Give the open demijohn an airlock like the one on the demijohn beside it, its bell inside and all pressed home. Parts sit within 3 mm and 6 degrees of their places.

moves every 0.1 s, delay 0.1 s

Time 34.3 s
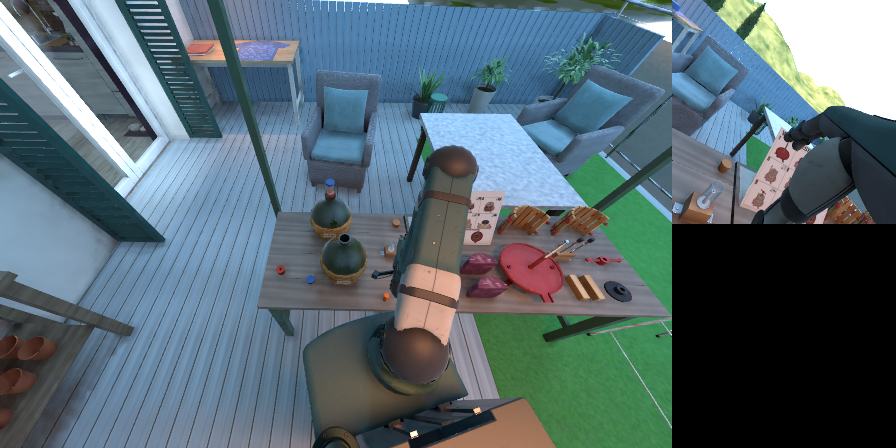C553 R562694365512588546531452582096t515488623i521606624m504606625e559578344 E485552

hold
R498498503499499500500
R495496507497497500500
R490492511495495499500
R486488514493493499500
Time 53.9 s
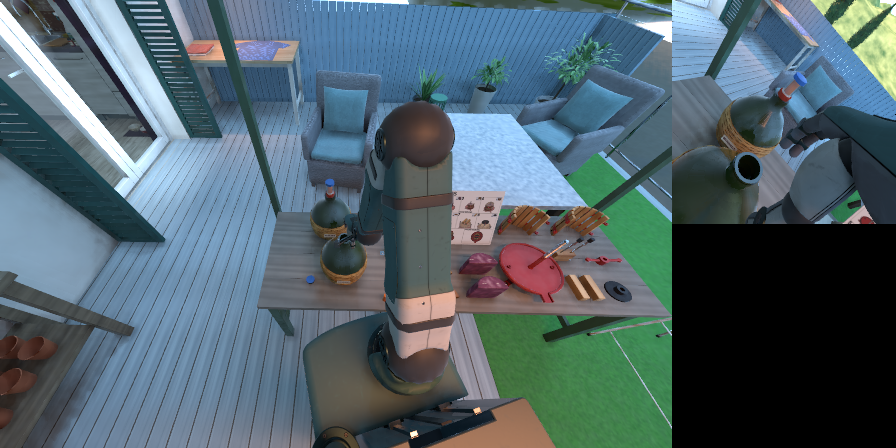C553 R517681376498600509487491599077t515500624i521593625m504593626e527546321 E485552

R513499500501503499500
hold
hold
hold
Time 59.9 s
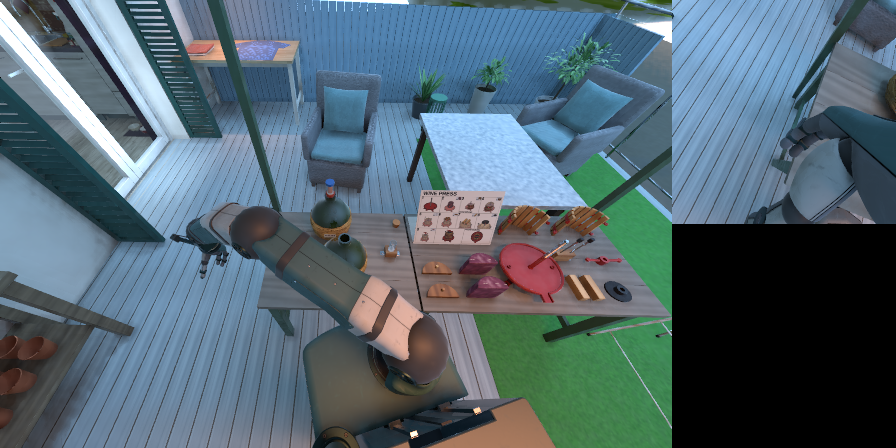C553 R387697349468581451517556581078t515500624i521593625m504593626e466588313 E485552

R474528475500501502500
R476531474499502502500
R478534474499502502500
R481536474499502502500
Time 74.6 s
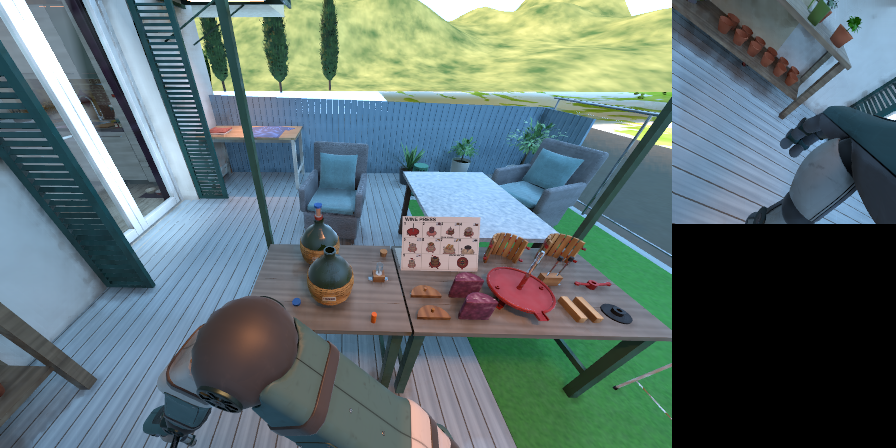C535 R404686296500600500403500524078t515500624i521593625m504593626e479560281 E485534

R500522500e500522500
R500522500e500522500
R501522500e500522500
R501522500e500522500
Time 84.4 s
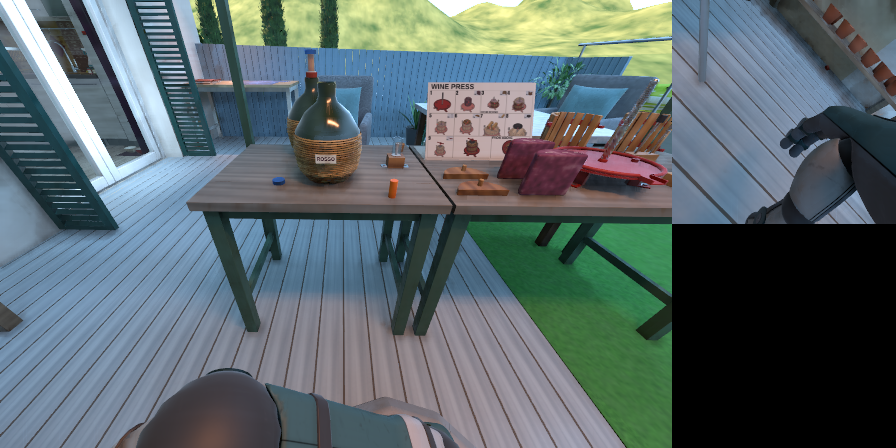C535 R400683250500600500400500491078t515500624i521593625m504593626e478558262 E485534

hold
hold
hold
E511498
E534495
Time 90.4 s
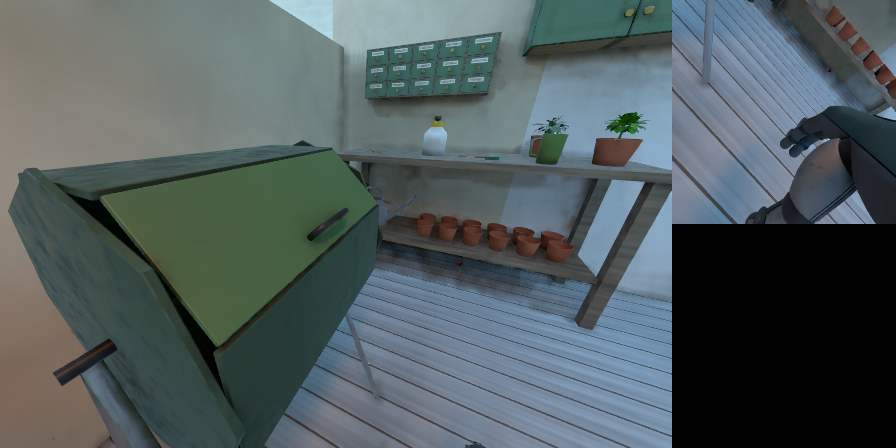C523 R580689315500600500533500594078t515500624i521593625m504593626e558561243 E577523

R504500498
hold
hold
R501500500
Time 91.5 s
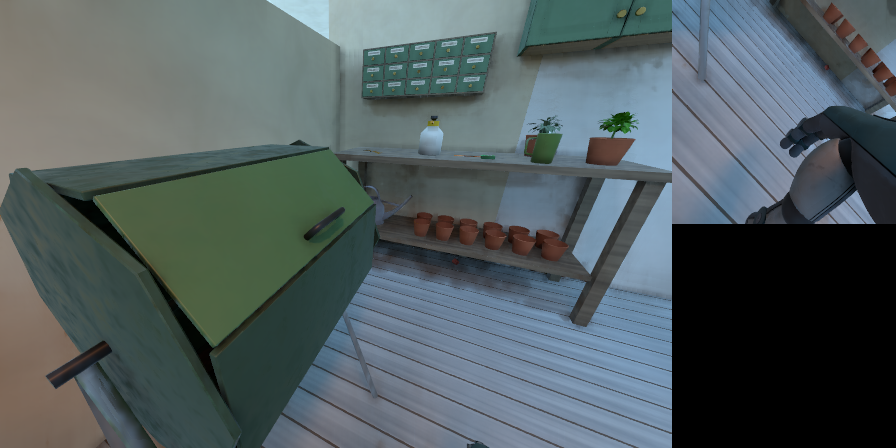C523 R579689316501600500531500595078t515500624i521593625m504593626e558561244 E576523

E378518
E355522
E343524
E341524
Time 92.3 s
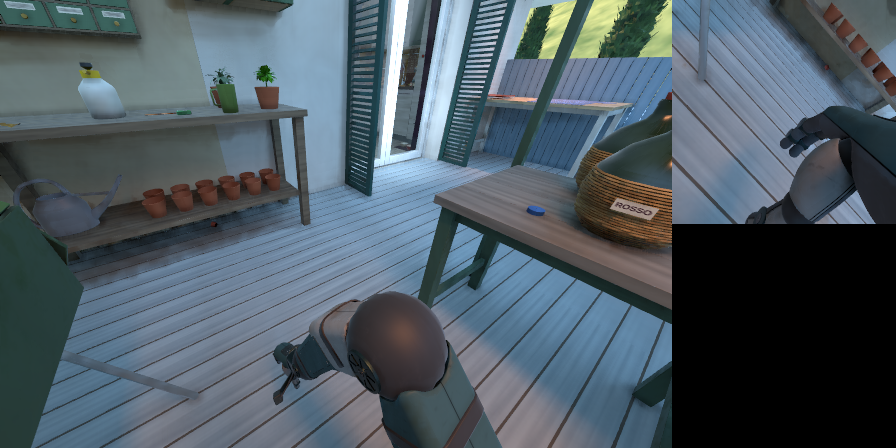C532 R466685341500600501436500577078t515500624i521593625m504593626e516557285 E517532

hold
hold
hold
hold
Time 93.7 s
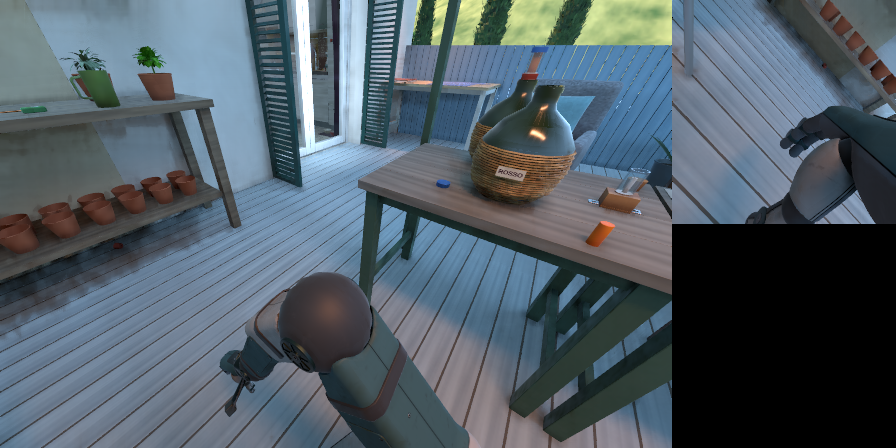C535 R434684326500600501416500554078t515500624i521593625m504593626e498556288 E500534

B562500501
B567500501
B570500500
B572500500
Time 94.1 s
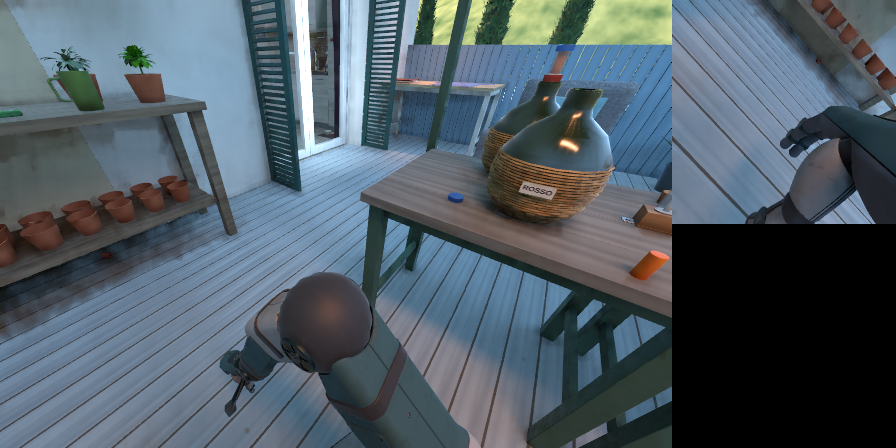C535 R434684326500600501416500554078t515500624i521593625m504593626e498556291 E500534

B572500500
B570500501
B566500500
B561500500
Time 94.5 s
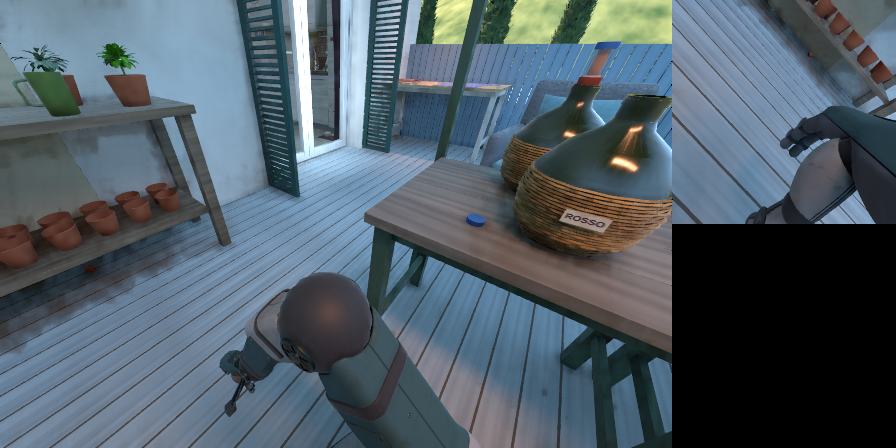C535 R433684326500600501416500554078t515500624i521593625m504593626e498556288 E500534

B555500500
B547500500
B538500500
B528500500
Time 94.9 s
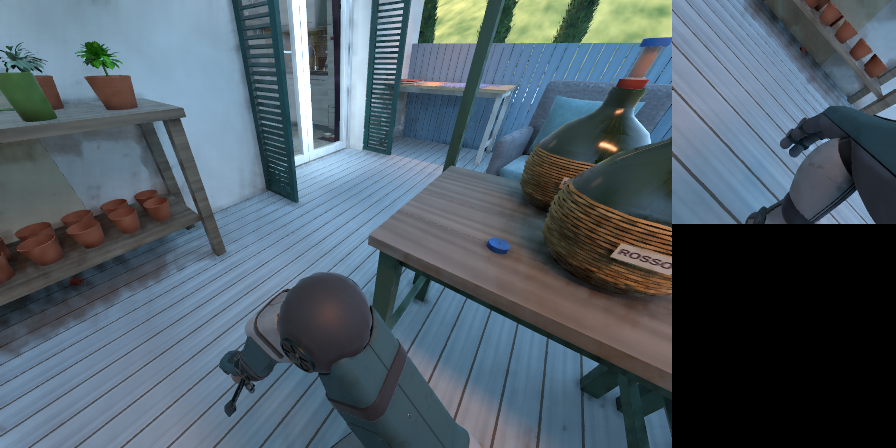C535 R433684326500600501416500554078t515500624i521593625m504593626e498556287 E500534

B518500501
hold
B502500500
hold
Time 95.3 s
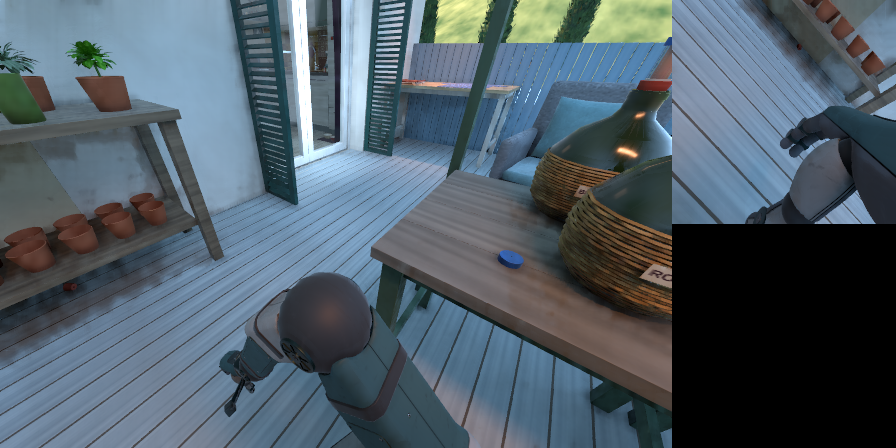C535 R433684326500600501416500554078t515500624i521593625m504593626e498556287 E500534

B502500500
B504500500
B505500500
B505500500
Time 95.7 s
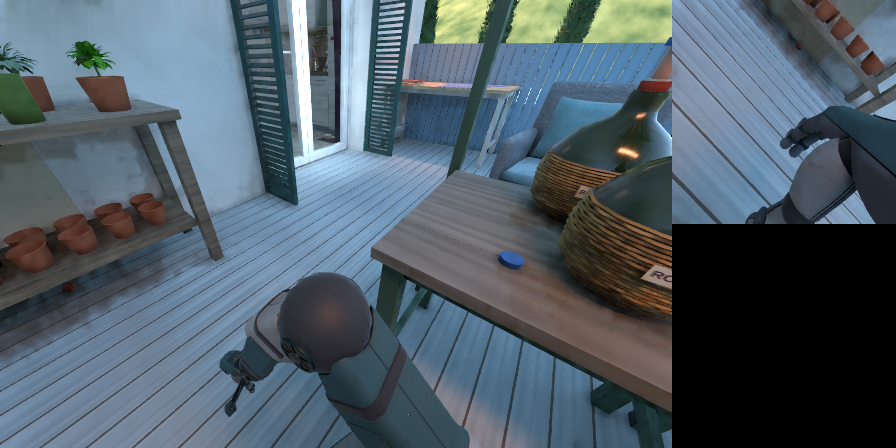C535 R433684326500600501416500554078t515500624i521593625m504593626e498556288 E500534

B506500500
B507500500
B508500500
B508500500
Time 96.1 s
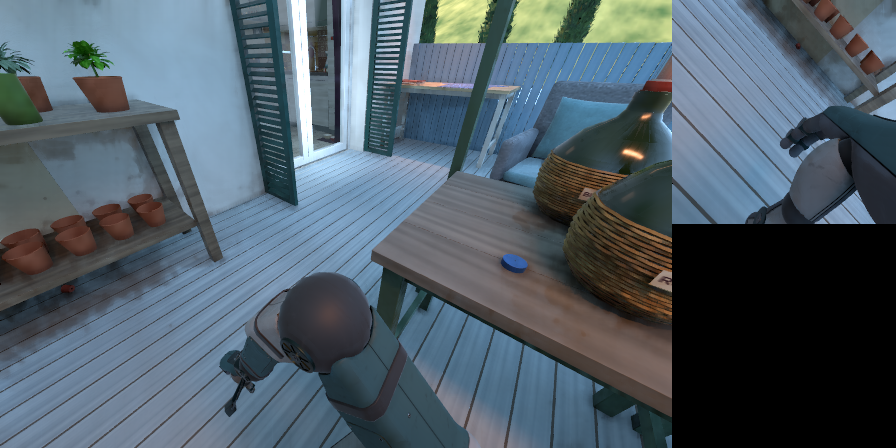C535 R433684326500600501416500554078t515500624i521593625m504593626e498556288 E500534

B509500500
B509500500
B510500500
B511500500
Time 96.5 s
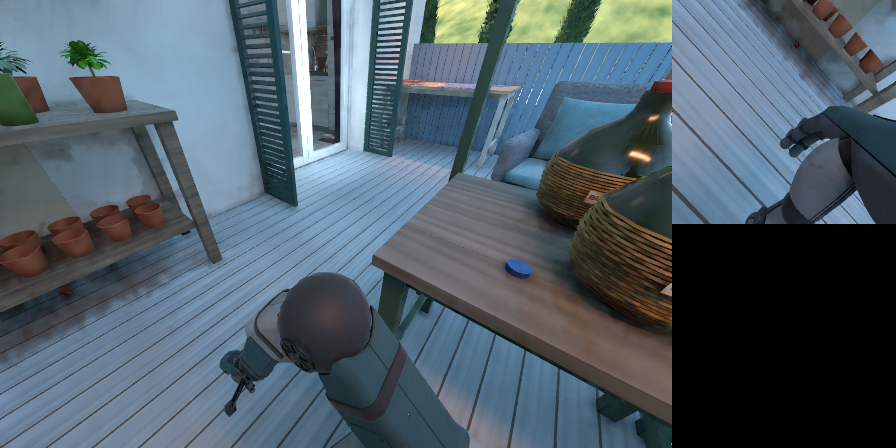C535 R433684326500600501416500554078t515500624i521593625m504593626e498556288 E500534

B511500500
B511500500
B511500500
B511500500
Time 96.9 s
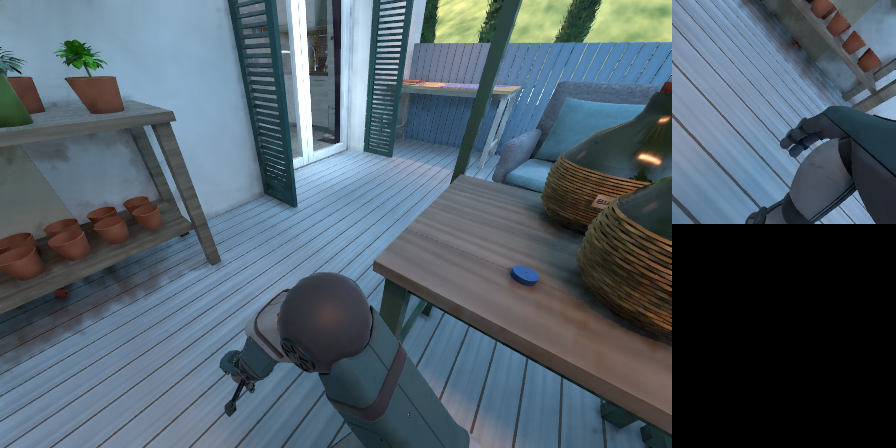C535 R433684326500600501416500554078t515500624i521593625m504593626e498556288 E500534

B511500500
B511500500
B512500500
B511500500
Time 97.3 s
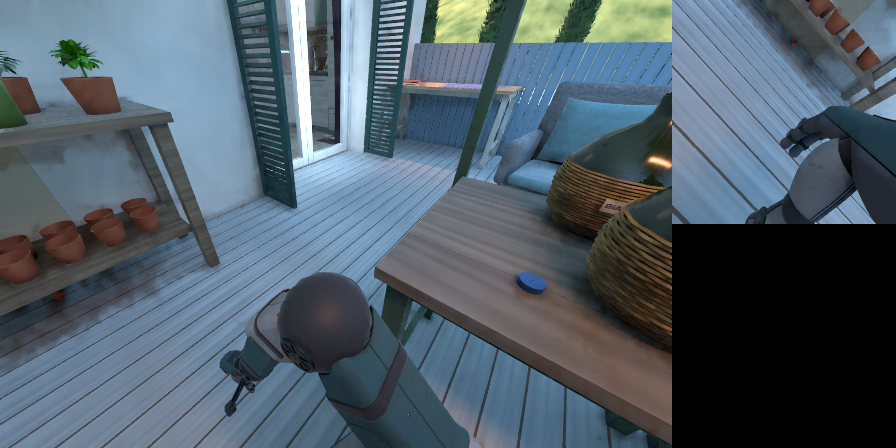C535 R433684326500600501416500554078t515500624i521593625m504593626e498556288 E500534

B511500500
B510500500
B509500500
B509500500
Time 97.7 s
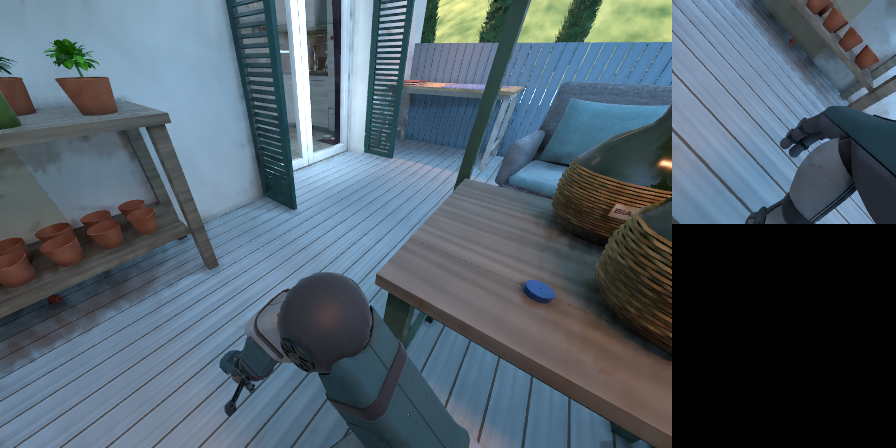C535 R433684326500600501416500554078t515500624i521593625m504593626e498556288 E500534

B508500500
B508500500
B507500500
B506500500
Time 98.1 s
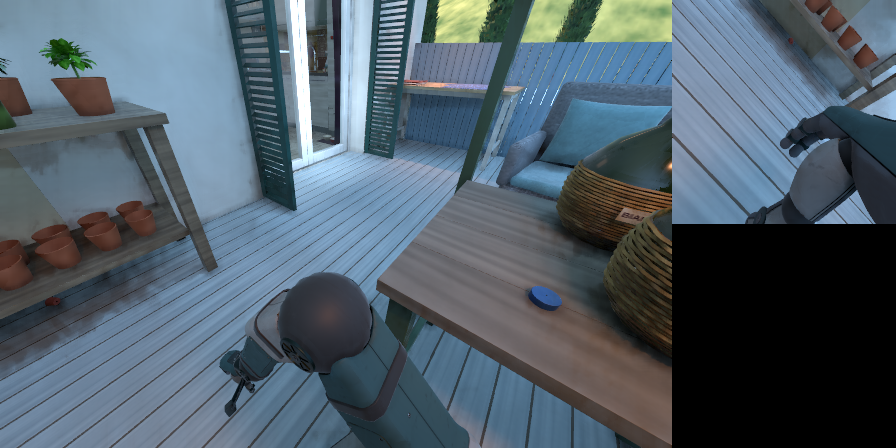C535 R433684326500600501416500554078t515500624i521593625m504593626e498556288 E500534

B505500500
B504500500
hold
B502500500
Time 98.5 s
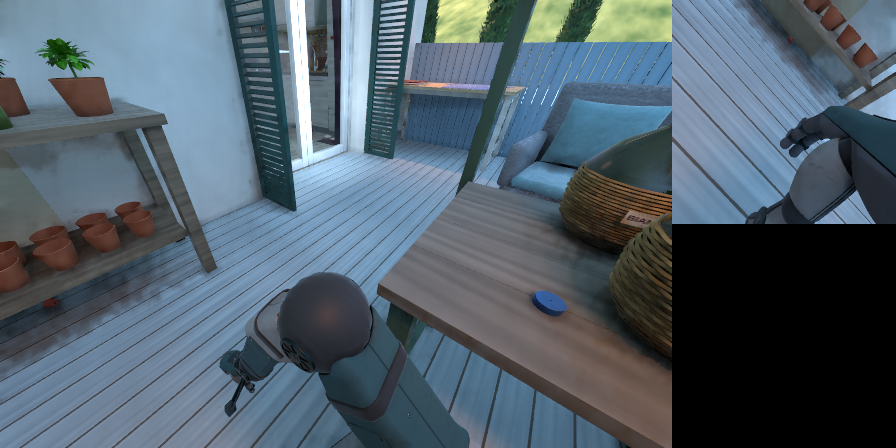C535 R433684326500600501416500554078t515500624i521593625m504593626e498556288 E500534

hold
hold
hold
hold
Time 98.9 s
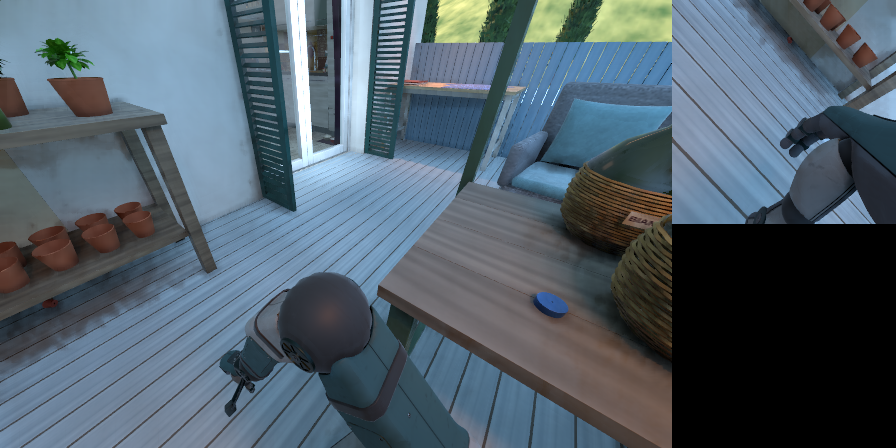C535 R433684326500600501416500554078t515500624i521593625m504593626e498556288 E500534

hold
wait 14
B494500500
B482500500
B467500500
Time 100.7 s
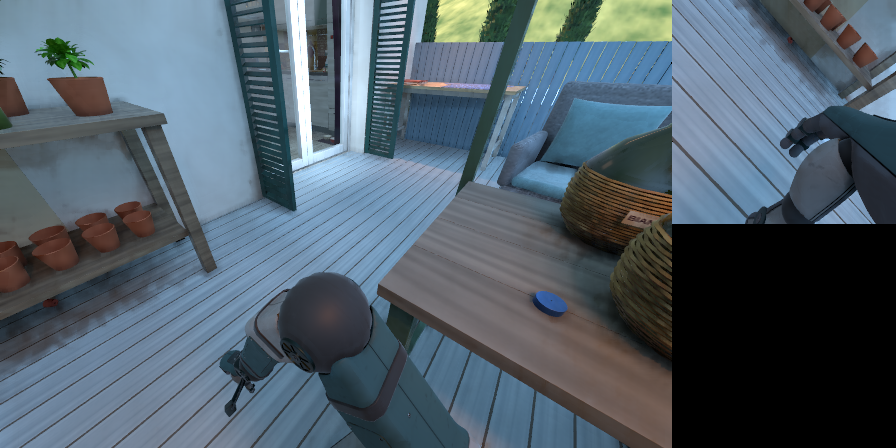C535 R433684326500600501416500555078t515500624i521593625m504593626e498556288 E500534

B455500500
B446500500
B439500500
B435500500
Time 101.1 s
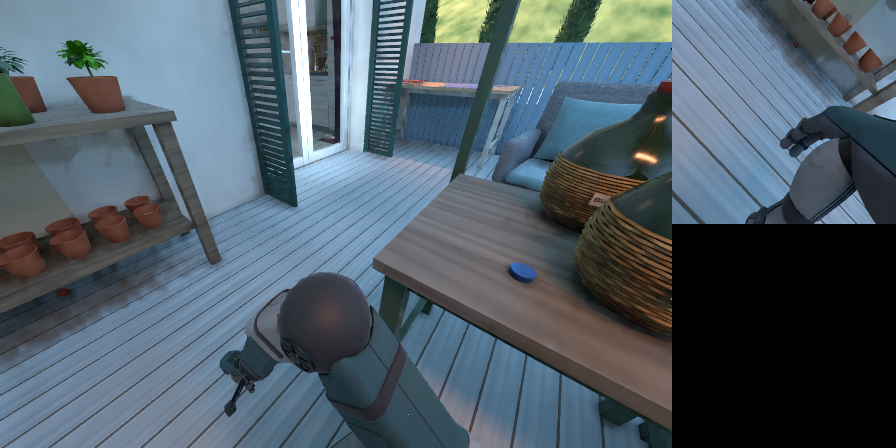C535 R433684326500600501416500554078t515500624i521593625m504593626e498556291 E500534

B435500500
B439500500
B447500500
B457500500
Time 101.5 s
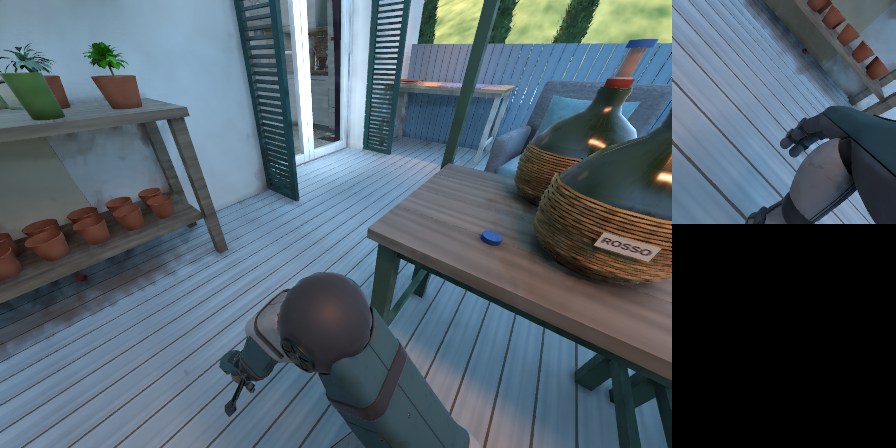C535 R434684326500600501416500554078t515500624i521593625m504593626e498556291 E500534

B470500500
B484500500
B495500502
B500500510
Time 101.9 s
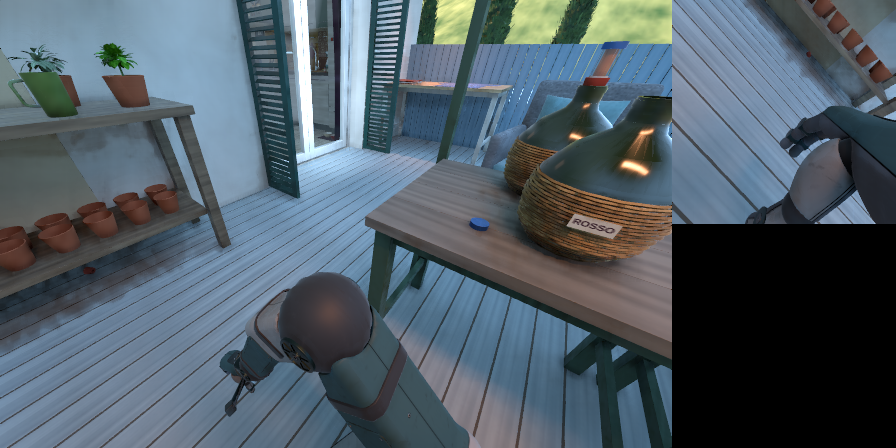C535 R434684326500600501416500554078t515500624i521593625m504593626e498556288 E500534

B501500521
B500500533
R500500499 B500500543
B500500552
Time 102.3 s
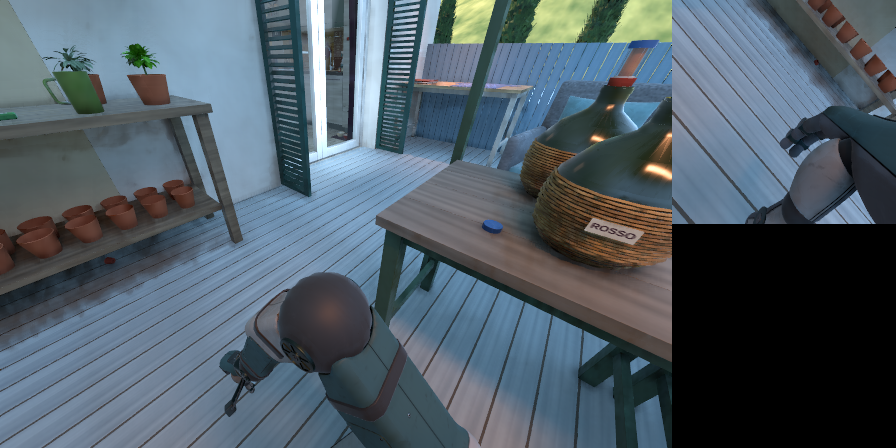C535 R433684326500600501416500554078t515500624i521593625m504593626e499556288 E500534

B500500560
R499500500 B500500567
B500500573
B500500578
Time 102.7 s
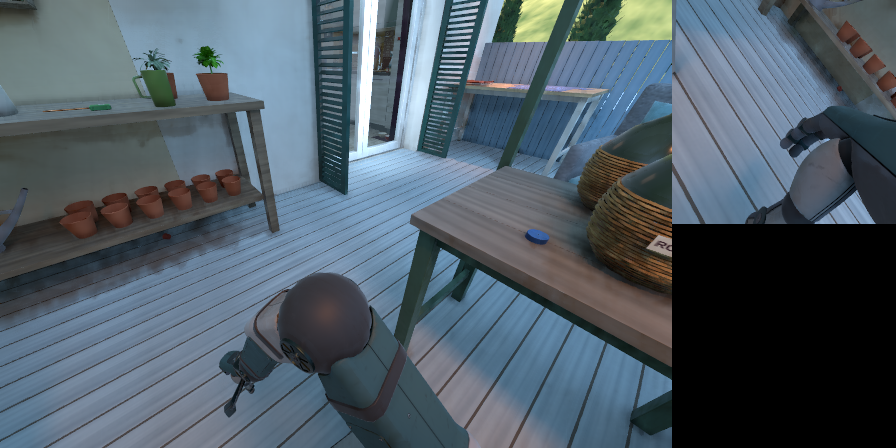C535 R433684326500600501416500554078t515500624i521593625m504593626e499556289 E500534

R500499499 B500500582
B500500583
B500500584
B500500583
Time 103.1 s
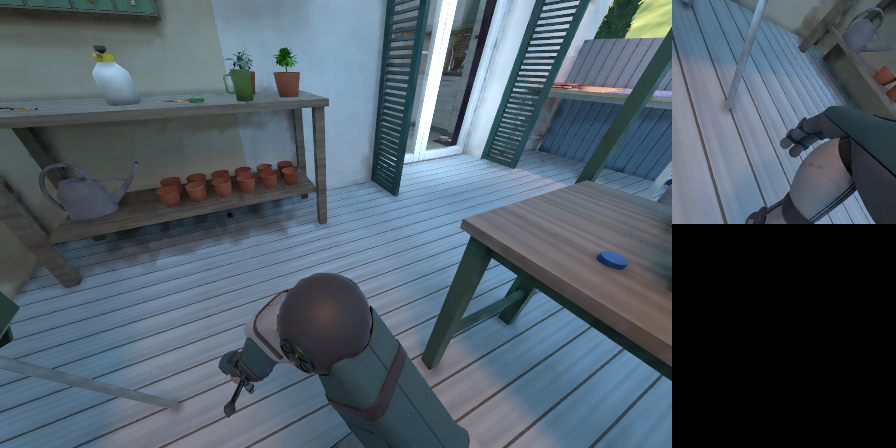C535 R433684326500600500416500554078t515500624i521593625m504593626e499556289 E500534

B500500581
R500500500 B500500577
B500500572
B500500565
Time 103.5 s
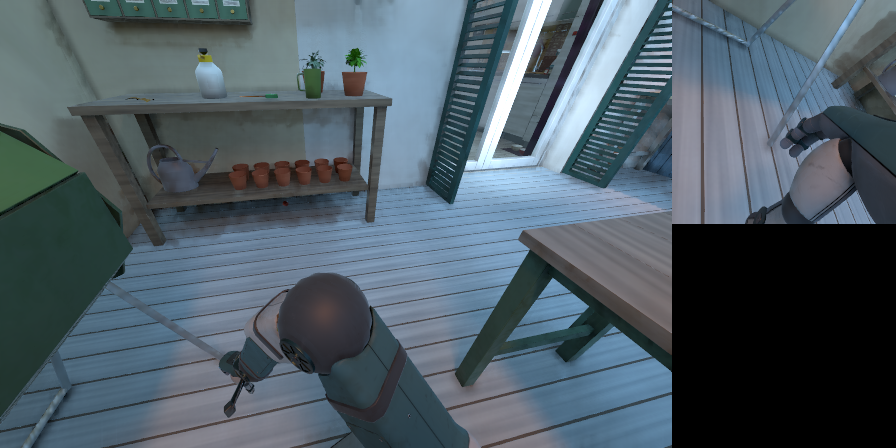C535 R433684326500600501416500554078t515500624i521593625m504593626e499556289 E500534

R500500500 B500500558
B500500549
B500500539
R500500500 B500500529
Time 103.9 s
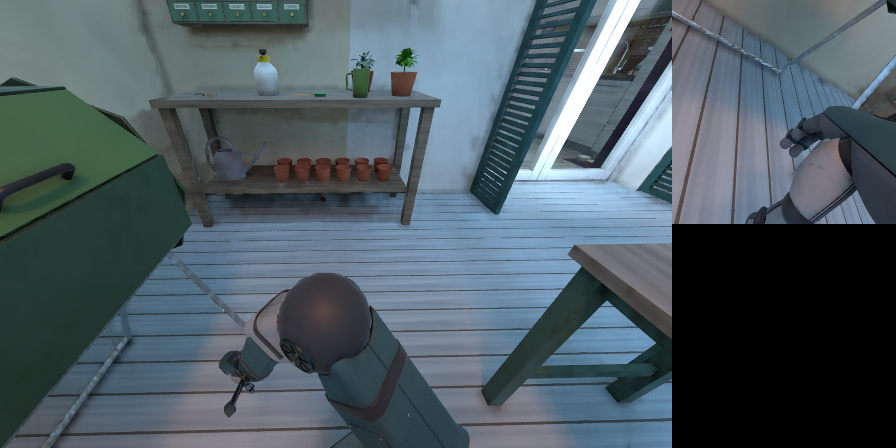C535 R433684326500600501416500554078t515500624i521593625m504593626e499556288 E500534

R501500501 B500500518
B500500508
hold
hold
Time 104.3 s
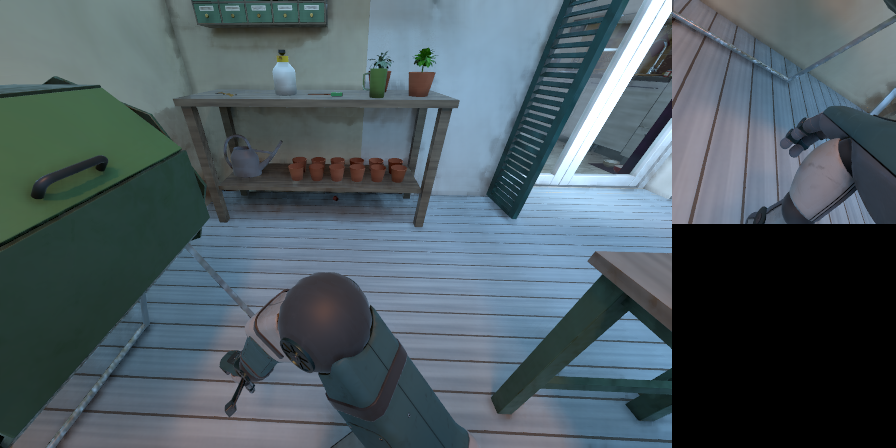C535 R434684326500600501416500554078t515500624i521593625m504593626e498556288 E500534

R502503509500503501500 B500500500
R504506519499507503500
R506510529499511504500
R508512536499513505500
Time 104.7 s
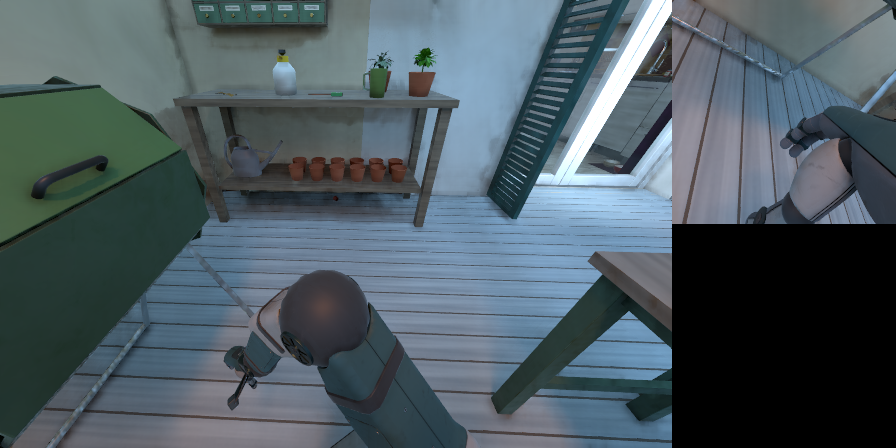C535 R434686331498600500420498560078t515500624i521593625m504593626e498558290 E500534

R511513540499514506500
R512513540499514507500
R513513540499514507500
R513513540499514507500
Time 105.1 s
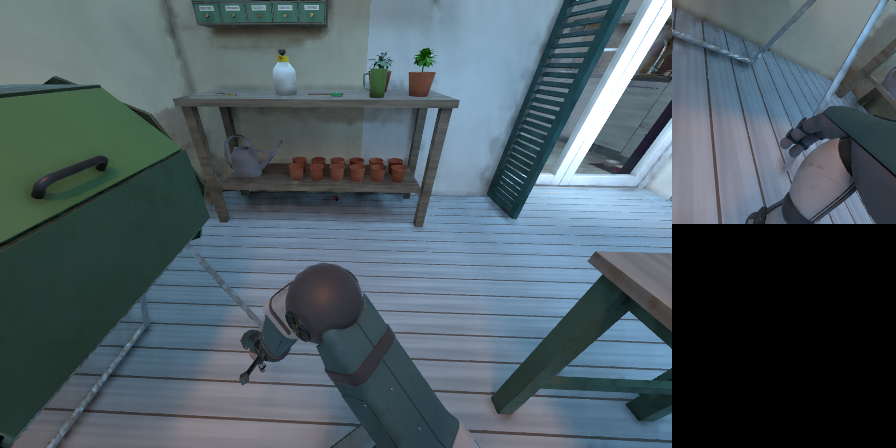C535 R438691347489599499434493575078t515500624i521593625m504593626e497563298 E500534

R515513540499514507500
R516512539500514507500
R516512538500513508500
R516512537500513508500
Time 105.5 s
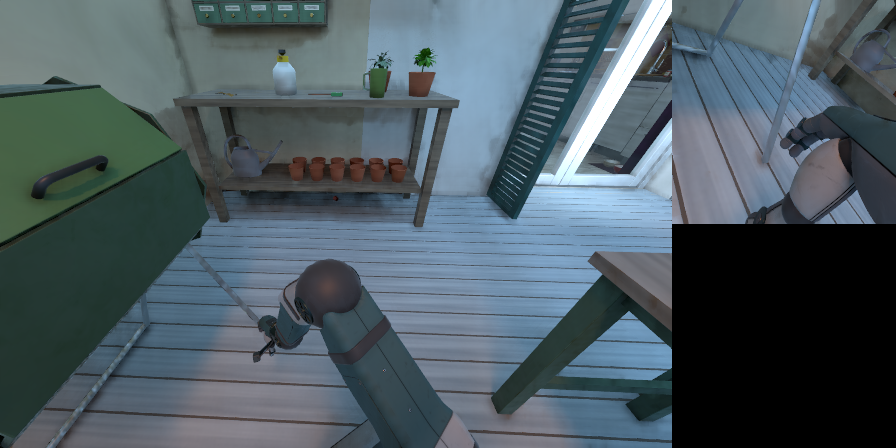C535 R443696362479598501451489586078t515500624i521593625m504593626e498570307 E500534

R517513537500513508500
R519513537500513508500
R520513535500513508500
R520512534500513509500
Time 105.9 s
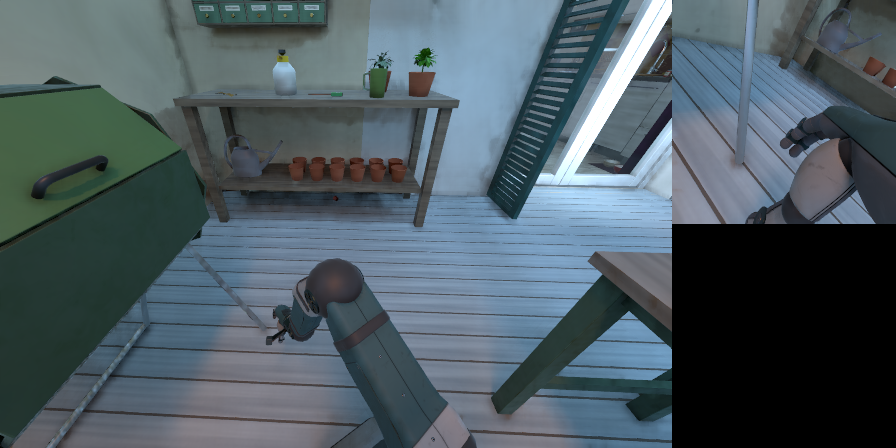C535 R449702378468595505469485594078t515500624i521593625m504593626e501577316 E500534

R520512533501513509500
R521512532501512509500
R522512531501512509500
R523511531501512509500
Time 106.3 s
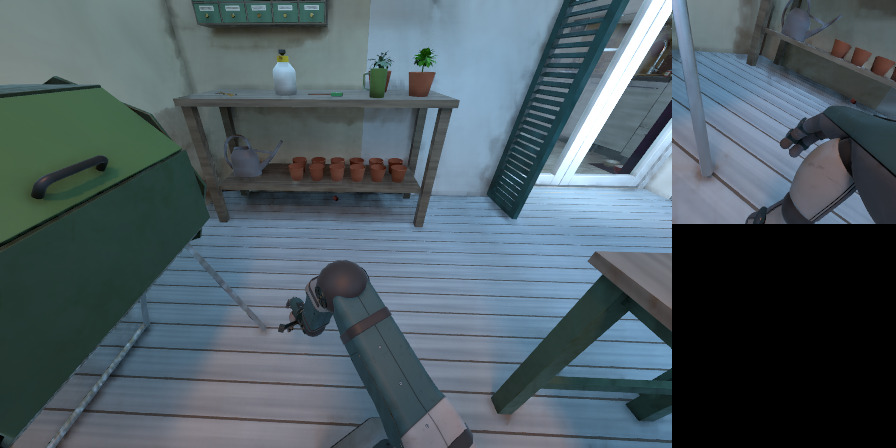C535 R456706389459591511486482597078t515500624i521593625m504593626e504585323 E500534

R524511530501512510500
R526511529501512510500
R526512528501512510500
R526511527502511510500
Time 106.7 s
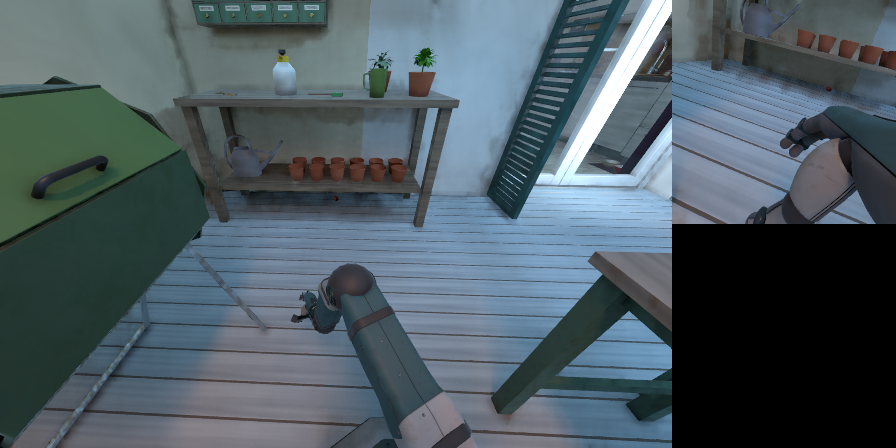C535 R466711403449583521509481598078t515500624i521593625m504593626e509594330 E500534

R527511526502511510500
R527510525502511511500
R527510525502511511500
R528509525502511511500
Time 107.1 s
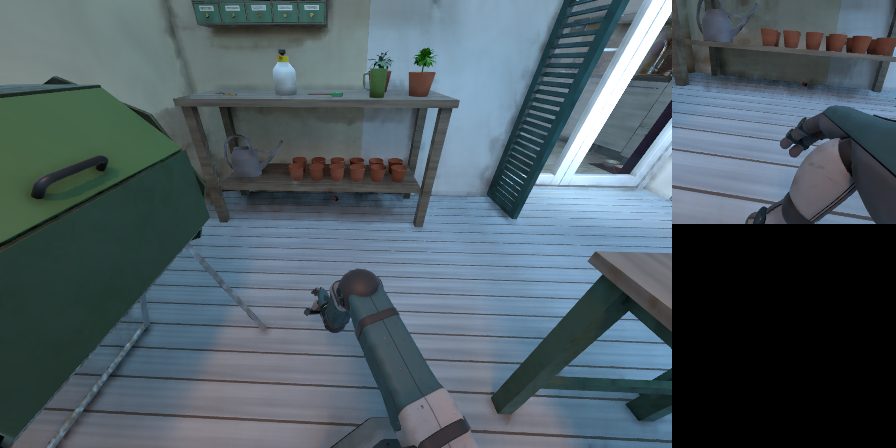C535 R475715413442576530525481595078t515500624i521593625m504593626e514602335 E500534

R529508523503510510500
R529508522503510510500
R529510521503510511500
R530511520503510511500
